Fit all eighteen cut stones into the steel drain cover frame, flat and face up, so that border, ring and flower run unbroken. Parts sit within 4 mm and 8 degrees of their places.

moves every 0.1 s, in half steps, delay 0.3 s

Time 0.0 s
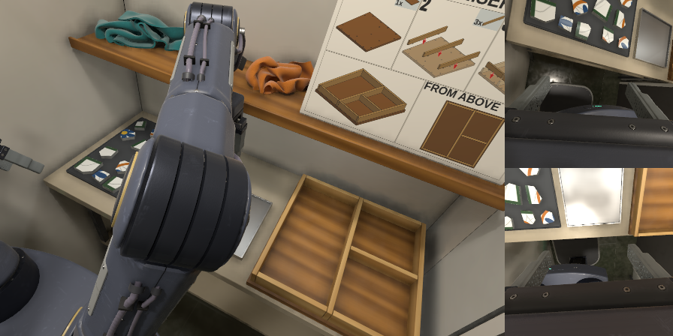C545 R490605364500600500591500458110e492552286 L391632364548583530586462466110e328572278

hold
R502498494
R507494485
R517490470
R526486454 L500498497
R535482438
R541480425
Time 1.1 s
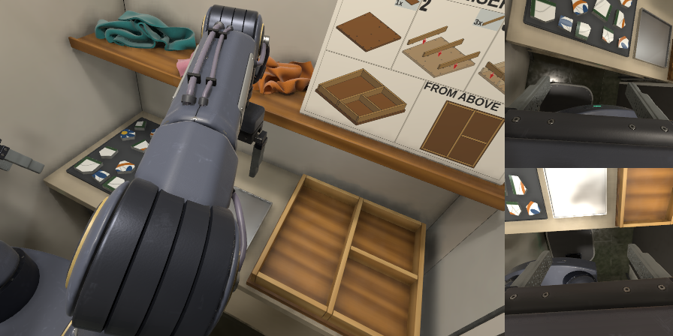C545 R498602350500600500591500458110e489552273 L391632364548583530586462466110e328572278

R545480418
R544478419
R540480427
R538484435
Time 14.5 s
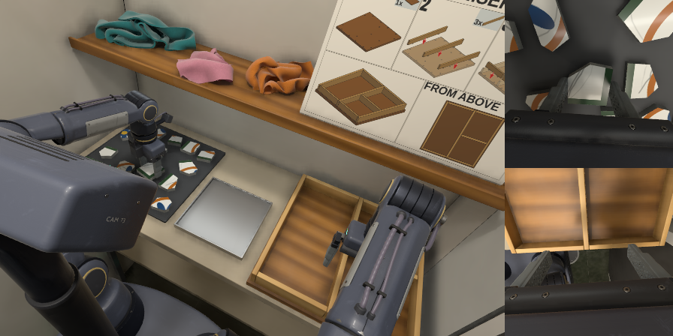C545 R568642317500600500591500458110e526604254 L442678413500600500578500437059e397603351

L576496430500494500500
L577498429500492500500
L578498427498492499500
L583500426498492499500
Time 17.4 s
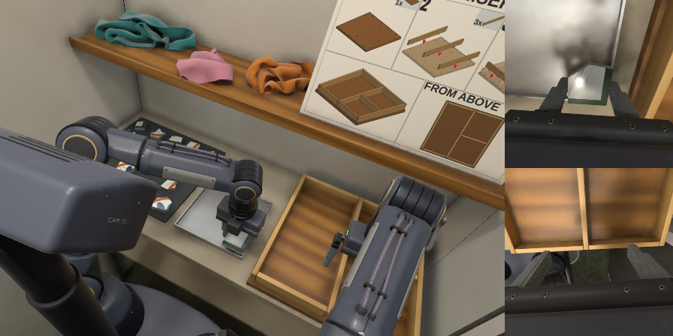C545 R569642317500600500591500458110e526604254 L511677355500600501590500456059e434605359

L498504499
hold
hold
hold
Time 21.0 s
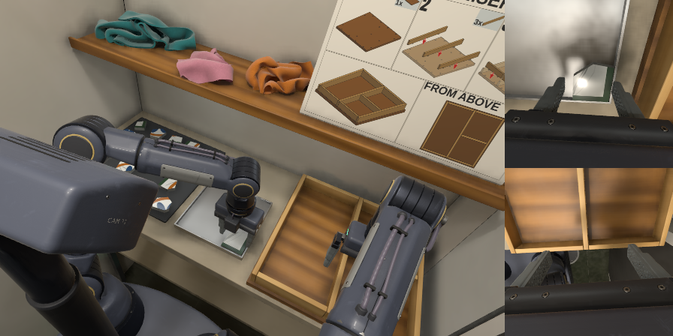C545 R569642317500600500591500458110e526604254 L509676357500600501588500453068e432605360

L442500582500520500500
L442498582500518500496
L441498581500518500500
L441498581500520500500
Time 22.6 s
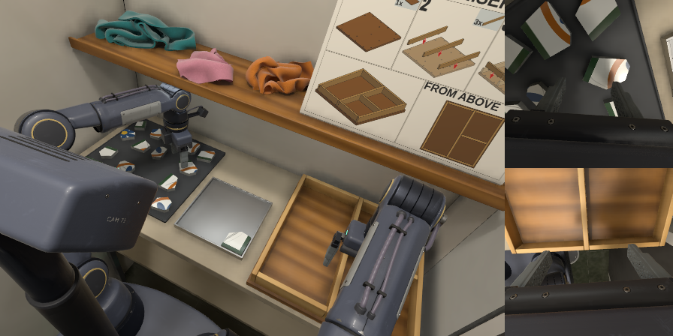C545 R568642317500600500591500458110e526604254 L462675425501600500552499415065e406610370

L444500581500518500500
L445500579502518501500
L446502575502518501500
L460504555501514498500
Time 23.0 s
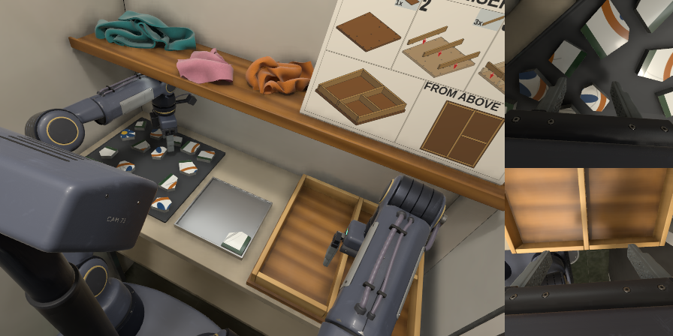C545 R568642317500600500591500458110e526604254 L450675442500600499539499408063e406616378

L473506535501508498500
L487504515502504501500
L495502506
L497500500
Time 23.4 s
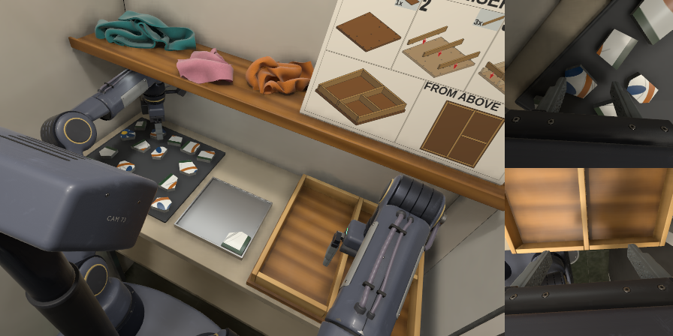C545 R568642317500600500591500458110e526604254 L438676459501600499527499404063e407624387

hold
hold
hold
hold
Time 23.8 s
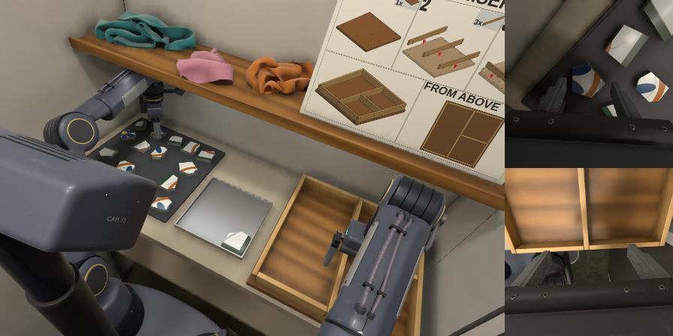C545 R568642317500600500591500458110e526604254 L437677460500600500526500403063e408625388

hold
L503498497
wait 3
L498502499
L498506499
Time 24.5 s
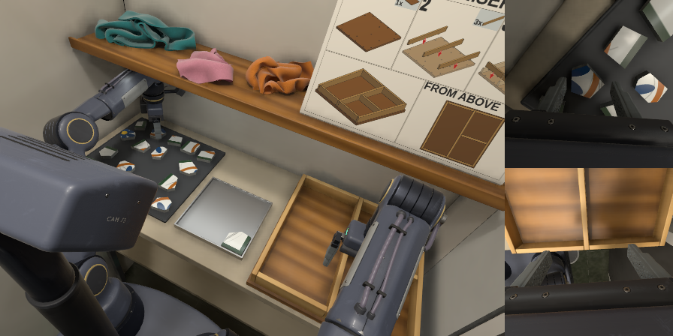C545 R568642317500600500591500458110e526604254 L437677460500600500526500403063e408625388

L498512499501502498500
L500514500
L500512500
L500508500
hold
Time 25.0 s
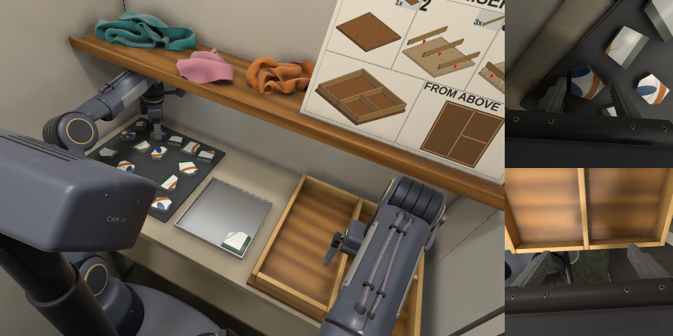C545 R568642317500600500591500458110e526604254 L437678460500600500525500403063e407625388

L500500497
L500498497500500500496
hold
hold
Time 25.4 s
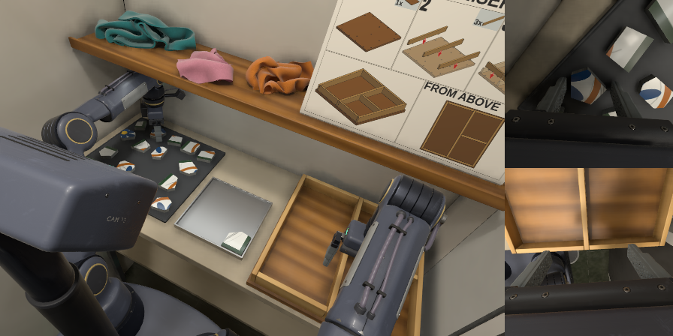C545 R568642317500600500591500458110e526604254 L437680460501600500525500403063e407625388

hold
L498500499500500500496
hold
L498498499500500500496
hold
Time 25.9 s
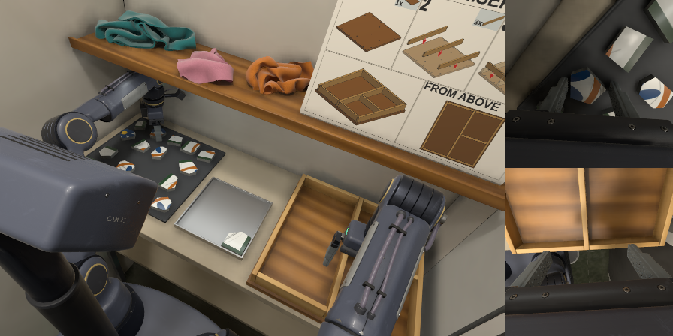C545 R568642317500600500591500458110e526604254 L438680460501600500525500403059e407625388

L500498497500500500496
hold
L500498497500500500496
hold
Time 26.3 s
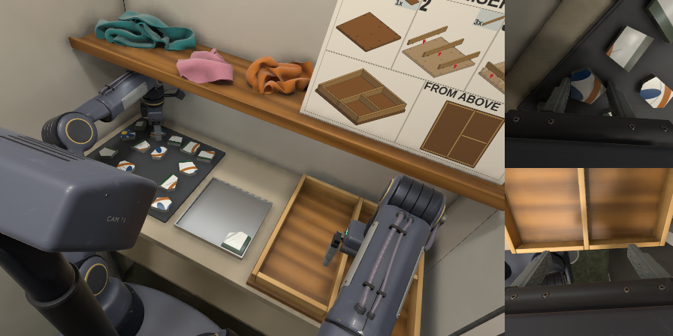C545 R568642317500600500591500458110e526604254 L437680460501600500525500403052e407625388

L498498499500500500496
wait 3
L501496498
L501494498
L500488497
L500484497
L504482493
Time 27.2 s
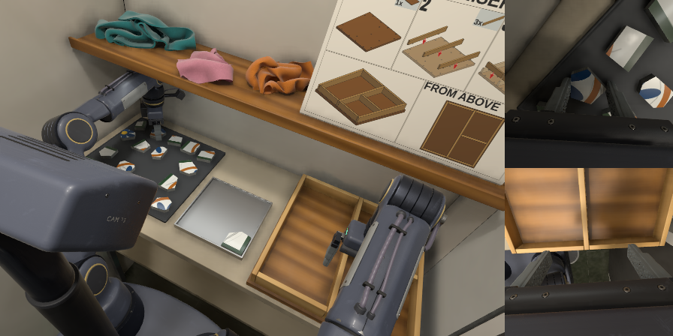C545 R568642317500600500591500458110e526604254 L437680460501600500525500403050e407625388

L510482482500498500500
L529484459501494498500
L547488437501490498500
L557492422500488500500
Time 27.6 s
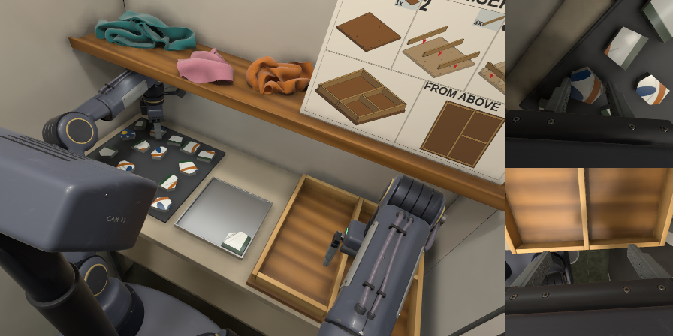C545 R568642317500600500591500458110e526604254 L438678460501600500525500403050e407625388

L562496416500486500500e495468462
L562500416500486500500
L560500415500486500500
L563498415498486499500
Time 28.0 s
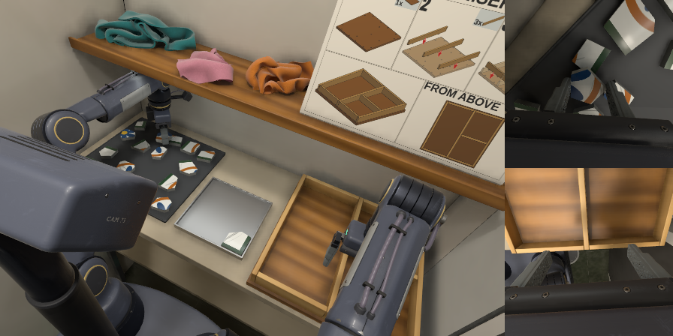C545 R568642317500600500591500458110e526604254 L447675448501600501531500405050e406618380

L566496414498486499500
L562498416498486499500
L560500415500488500500
L563500412500488500500
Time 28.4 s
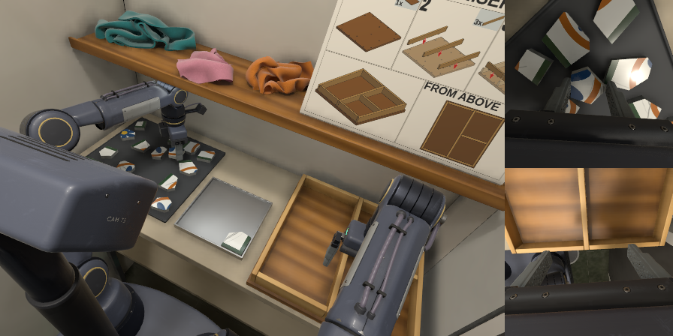C545 R568642317500600500591500458110e526604254 L461675430501600501542501409050e407612373

L563498412500486500500
L563498415498486499500
L564498413498486499500
L564498413498486499500
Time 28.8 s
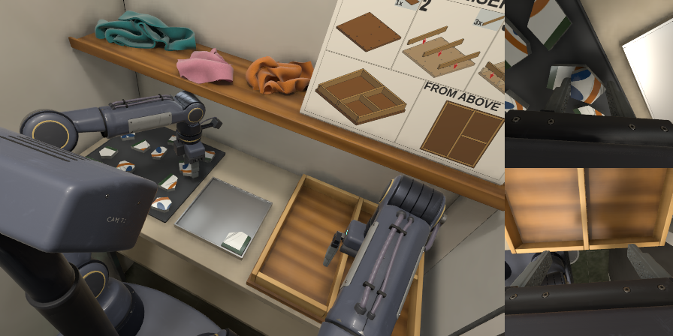C545 R568642317500600500591500458110e526604254 L474676412500600501550501414050e410608368

L560498415500486500500
L562498413500486500500
L562496416500486500500e544500500
L561498420498488499500
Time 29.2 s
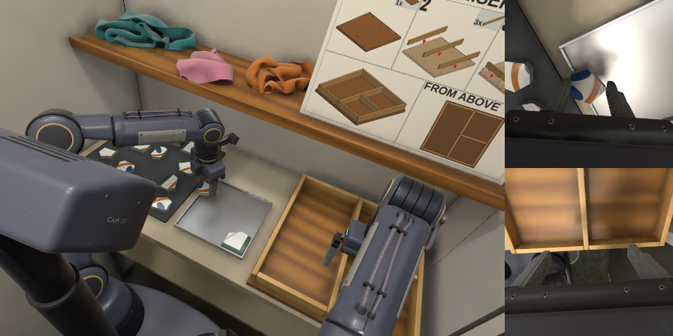C545 R569642317500600500591500458110e526604254 L487676396500600501558501419050e416607366

L558502426498488499500
L543504442501490498500
L525502461501494498500
L511502481
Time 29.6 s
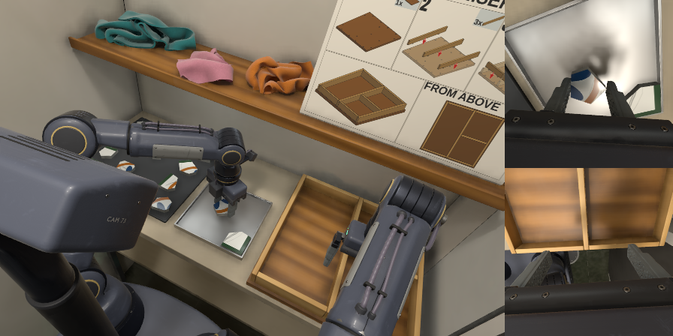C545 R569642317500600500591500458110e526604254 L502675376500600501567501426050e426607365

L502502494
hold
hold
hold
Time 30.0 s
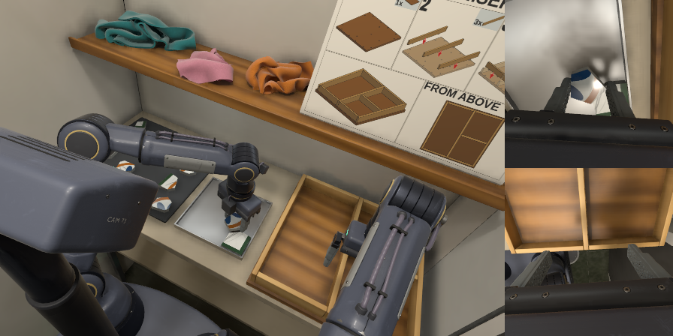C545 R569642317500600500591500458110e526604254 L509676367500600501571501429050e432607364

hold
hold
hold
L496498499
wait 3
L498500499
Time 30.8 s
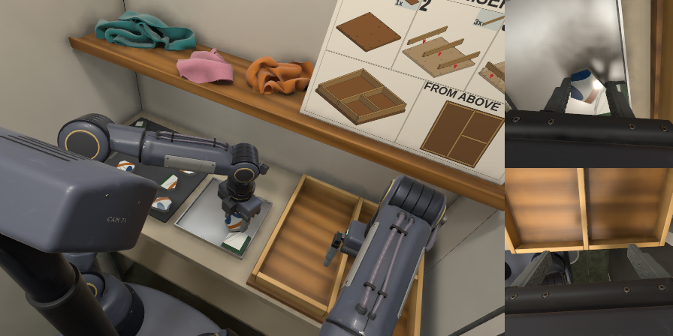C545 R569642317500600500591500458110e526604254 L509677368501600501571501429050e432607364

L500500497497498500500
L498502496
L497502497
L497504497
L498504499
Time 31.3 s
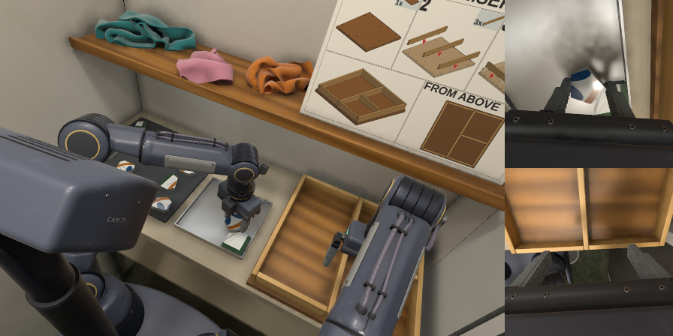C545 R569642317500600500591500458110e526604254 L509677367500600500571500430050e432607364

L498504499
L497504497
L497504497
L498502499
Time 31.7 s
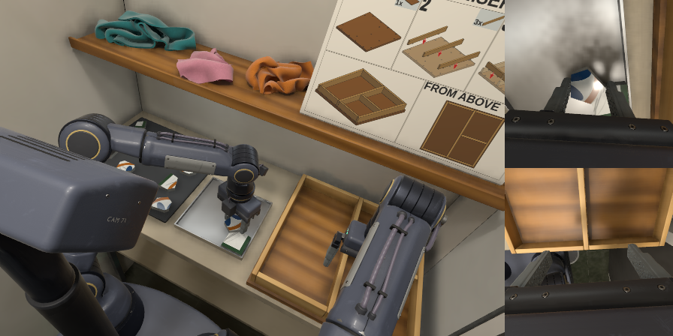C545 R569642317500600500591500458110e526604254 L509678367500600500571500430050e432607364

L497502500
hold
hold
hold
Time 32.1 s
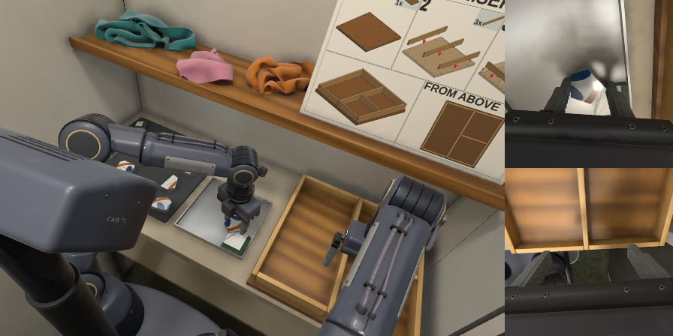C545 R569642317500600500591500458110e526604254 L509679367500600500571500430050e432607364

hold
L497500500
hold
L497498500
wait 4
L498498499500502500500
hold
hold
L498500499500500500514
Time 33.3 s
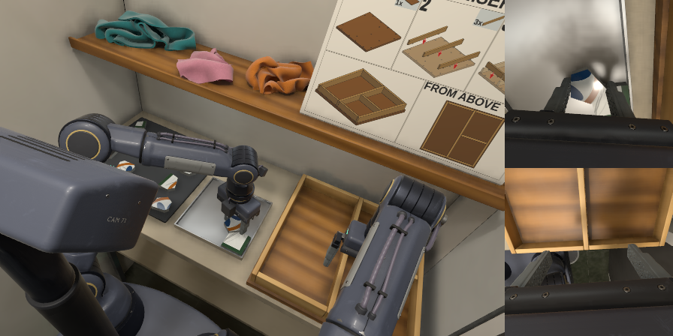C545 R569642317500600500591500458110e526604254 L509679367500600500571500430050e432607364

L498500499500500500509
hold
hold
hold
L498498499
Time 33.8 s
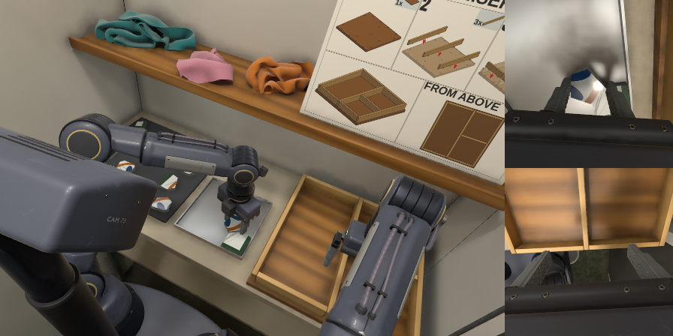C545 R569642317500600500591500458110e526604254 L509679367500600500571500429054e432607364

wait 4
L497494500
L496490502
L493486505500502500505
L481486523500508500500
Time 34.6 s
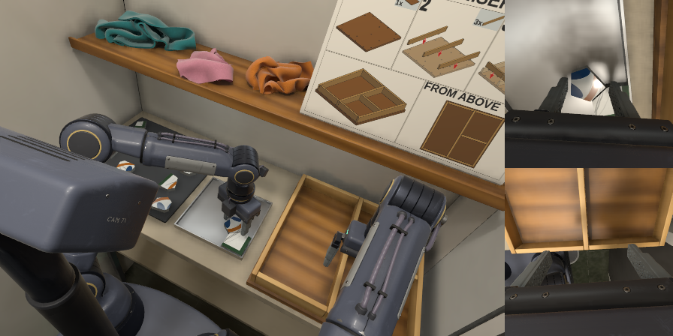C545 R569642317500600500591500458110e526604254 L509679367500600500571500429059e432607364

L467488543501514498507
L450492563501518498500
L442496574500520500507
L437496583500522500500
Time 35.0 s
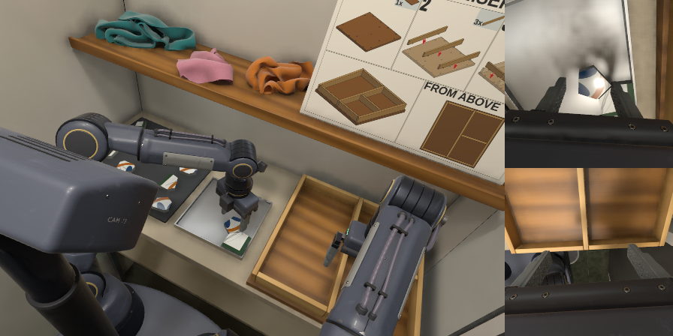C545 R569642317500600500591500458110e526604254 L507676371500600500568500426066e430607364

L437498583500524500503
L435500584502524501500
L436500587502524501500
L436500587502524501500
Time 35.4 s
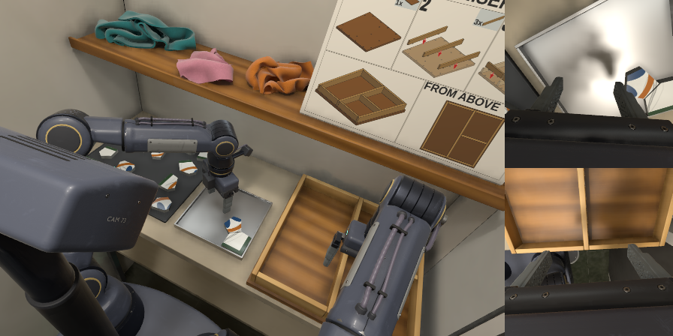C545 R569642317500600500591500458110e526604254 L494675387501600500555499417076e421607366

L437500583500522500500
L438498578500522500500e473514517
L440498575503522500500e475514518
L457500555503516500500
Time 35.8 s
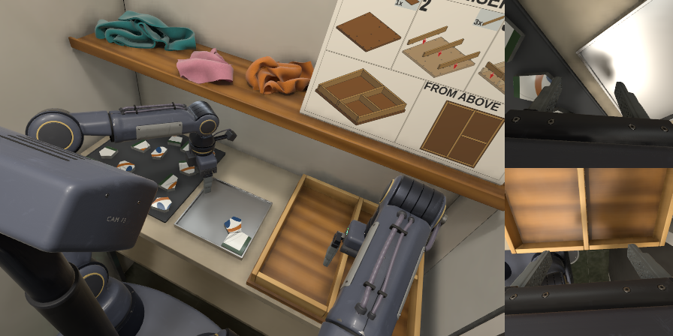C545 R569642317500600500591500458110e526604254 L481676405500600500540500408076e413608368

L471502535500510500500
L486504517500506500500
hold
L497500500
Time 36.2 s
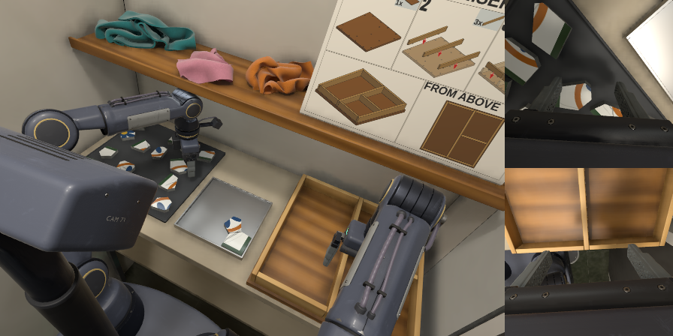C545 R568642317500600500591500458110e526604254 L470676419501600500527500404076e408611371

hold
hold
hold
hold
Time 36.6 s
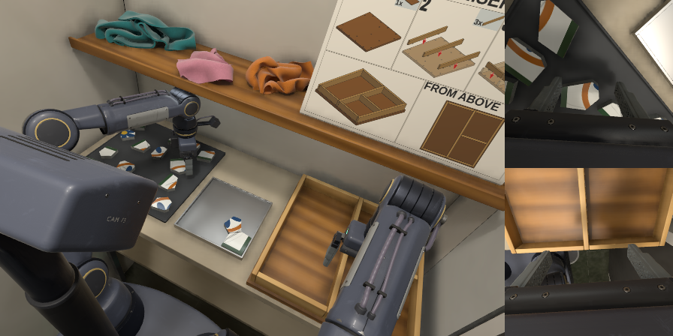C545 R568642317500600500591500458110e526604254 L469676421501600500525500403076e408611372

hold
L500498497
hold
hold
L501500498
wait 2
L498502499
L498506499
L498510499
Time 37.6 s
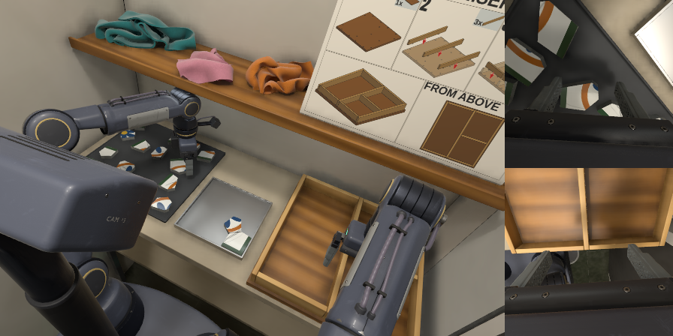C545 R568642317500600500591500458110e526604254 L469676421501600500525500403076e408611372

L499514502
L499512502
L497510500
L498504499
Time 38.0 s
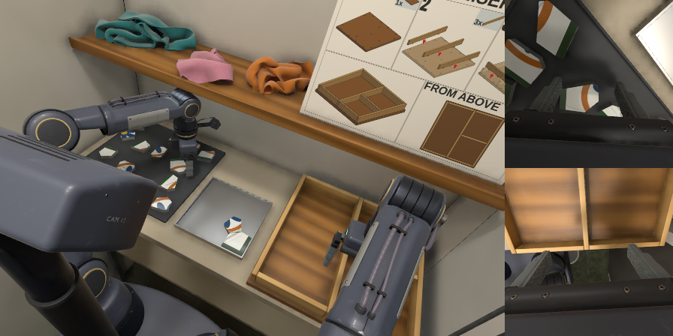C545 R568642317500600500591500458110e526604254 L469678421501600500525500403076e408611372

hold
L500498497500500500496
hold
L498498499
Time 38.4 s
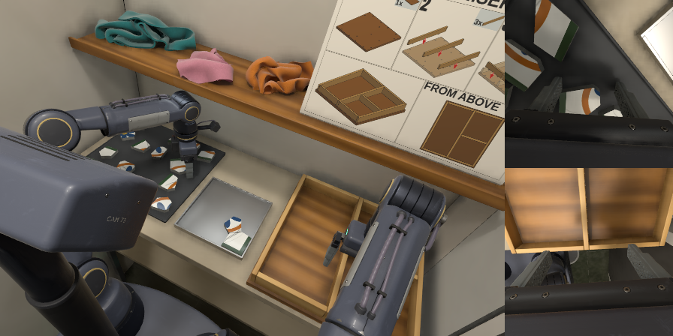C545 R568642317500600500591500458110e526604254 L469680421501600500525500403076e408612373

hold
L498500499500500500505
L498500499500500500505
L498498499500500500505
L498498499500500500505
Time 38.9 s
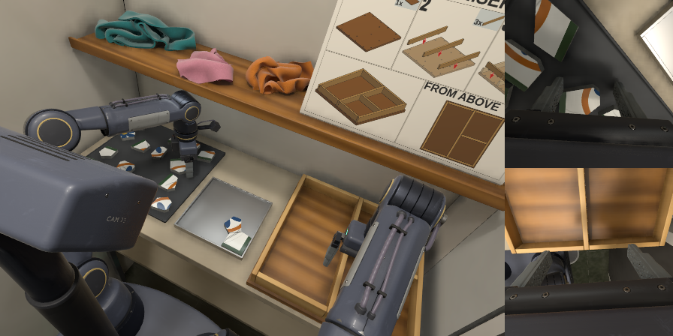C545 R568642317500600500591500458110e526604254 L469680421501600500525500403070e408612373

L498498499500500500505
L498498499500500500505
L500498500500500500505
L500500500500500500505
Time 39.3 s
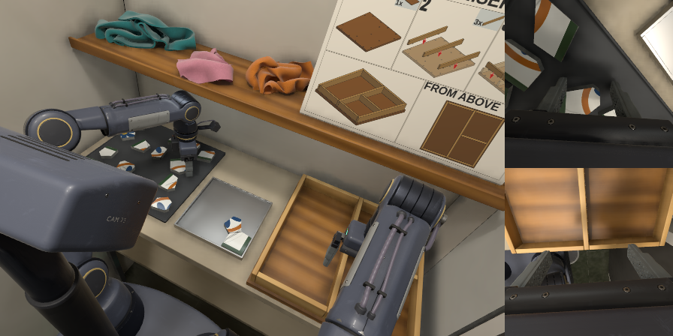C545 R568642317500600500591500458110e526604254 L469680421500600500525500403062e408612373

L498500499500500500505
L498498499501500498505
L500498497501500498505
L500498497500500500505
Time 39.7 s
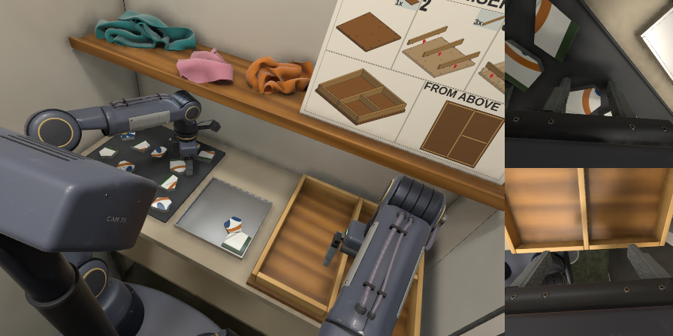C545 R568642317500600500591500458110e526604254 L469680421500600500525500403050e408612373

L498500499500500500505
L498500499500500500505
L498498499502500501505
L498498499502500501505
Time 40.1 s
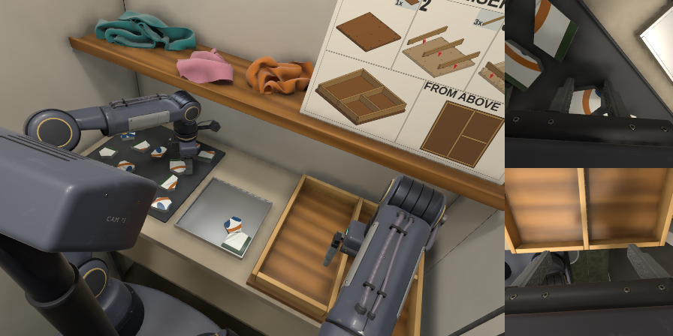C545 R568642317500600500591500458110e526604254 L469680421501600500525500403040e408612373

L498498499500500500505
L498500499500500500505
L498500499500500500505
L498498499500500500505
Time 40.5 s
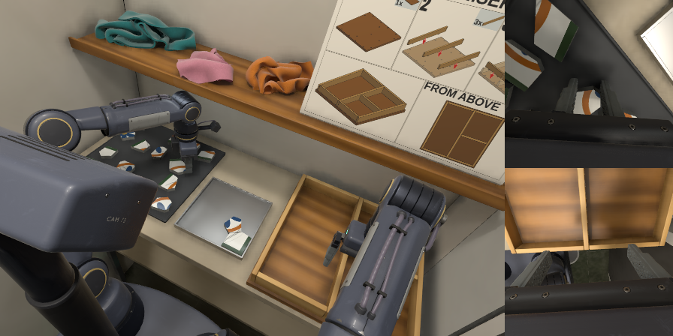C545 R568642317500600500591500458110e526604254 L469680421500600501525501403030e408612373

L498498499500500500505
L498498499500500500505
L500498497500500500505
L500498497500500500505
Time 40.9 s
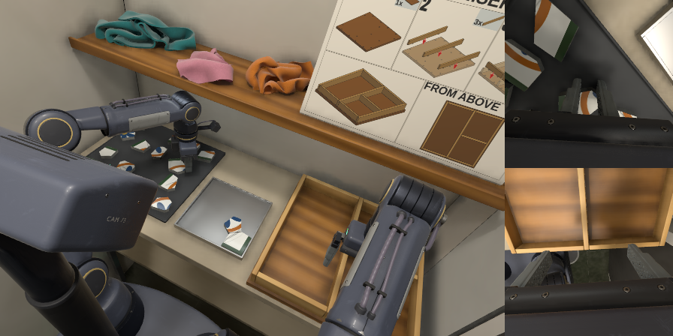C545 R568642317500600500591500458110e526604254 L469680421500600500525500403020e408612373

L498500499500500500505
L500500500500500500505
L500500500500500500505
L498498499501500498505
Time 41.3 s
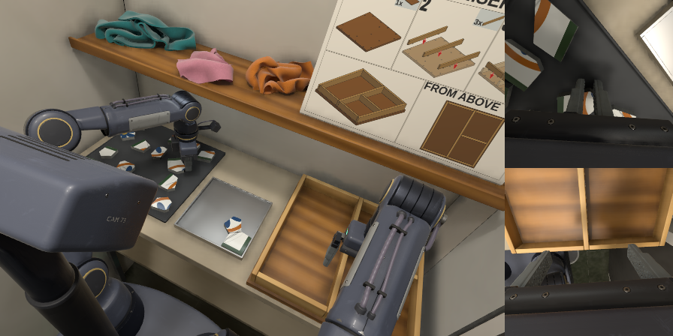C545 R568642317500600500591500458110e526604254 L469680421500600500525500403010e408612373

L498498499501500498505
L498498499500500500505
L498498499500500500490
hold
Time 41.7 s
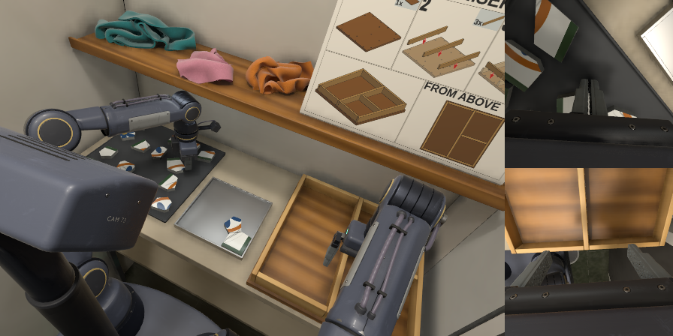C545 R568642317500600500591500458110e526604254 L469680421500600501525501403000e408612373

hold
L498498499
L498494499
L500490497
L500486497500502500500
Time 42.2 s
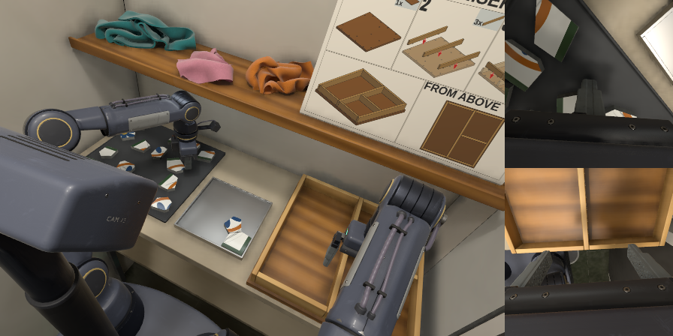C545 R568642317500600500591500458110e526604254 L469680421501600501525501403000e408611373

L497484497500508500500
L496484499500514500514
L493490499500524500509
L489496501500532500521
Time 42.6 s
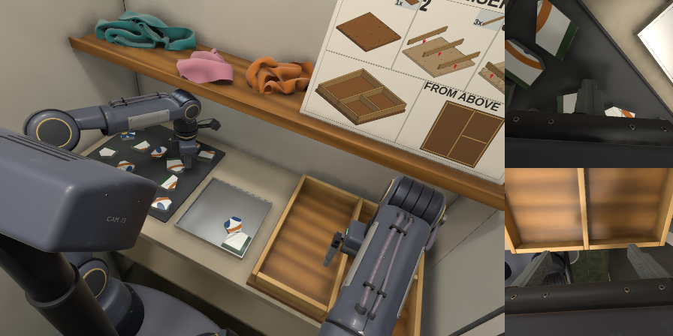C545 R568642317500600500591500458110e526604254 L469678421500600501524500403000e408611372

L487498500500536500500
L487496500500536500535
L487496500500538500500
L489498501500538500538
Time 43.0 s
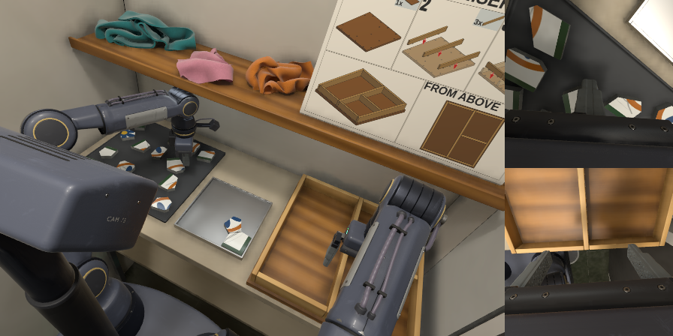C545 R568642317500600500591500458110e526604254 L468676421500600500508500400000e407611372

L489498501500538500500
L487498500500536500520
L487496500500536500500
L488496498500536500504
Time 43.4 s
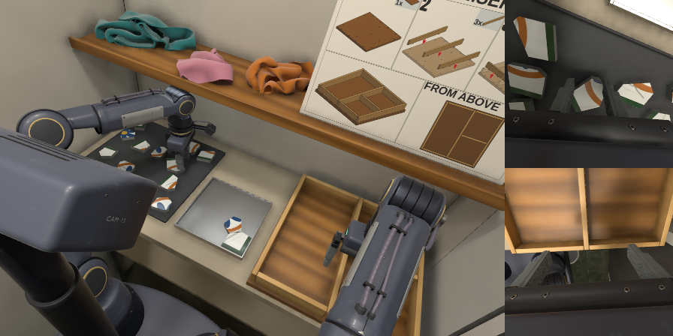C545 R568642317500600500591500458110e526604254 L465676422501600500477500403048e405611372

L488498498500536500500
L488500498500536500500
L489500501500536500500
L489500501500536500500
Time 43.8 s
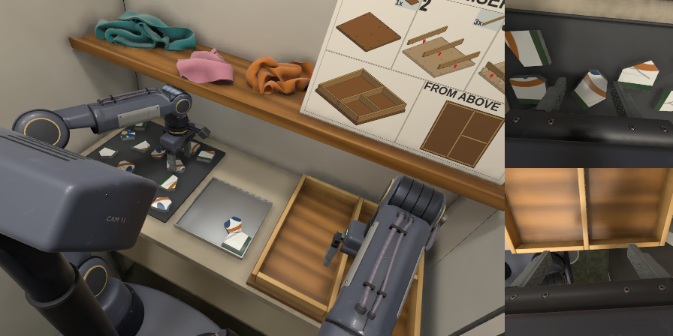C545 R568642317500600500591500458110e526604254 L463675422500600500452500412065e403612372

L487500500500536500500
L488500498502536501500
L490500500502530501500
L492500501500526500500
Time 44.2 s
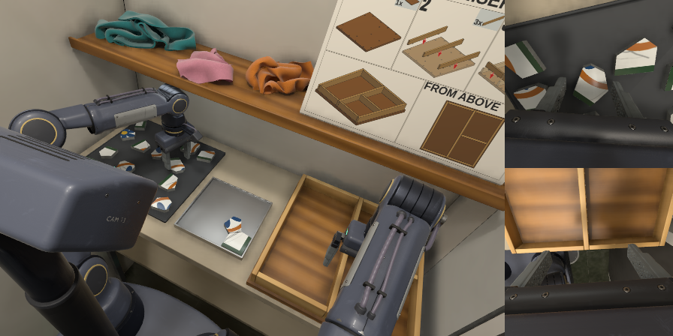C545 R568642317500600500591500458110e526604254 L461676422500600500433500426065e401612372

L493500499498518499500
L497500497500508500500
L498500499500502500500
hold
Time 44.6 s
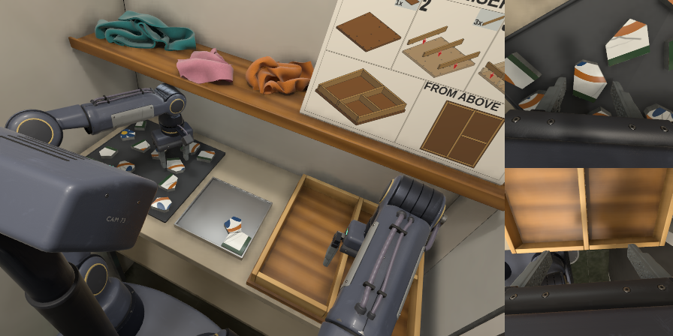C545 R568642317500600500591500458110e526604254 L459676422500600500416500446065e400612371

hold
hold
L500502497
L498506496
